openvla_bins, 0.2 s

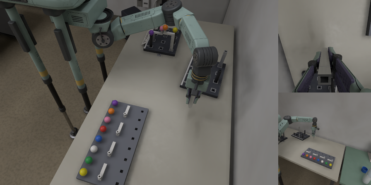R 234 29 931, 1 63 78, -93 -27 24, 17. Base. Camera 876, -1 -63 -78

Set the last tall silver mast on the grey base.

156 108 143 127 128 130 1 128 128 128
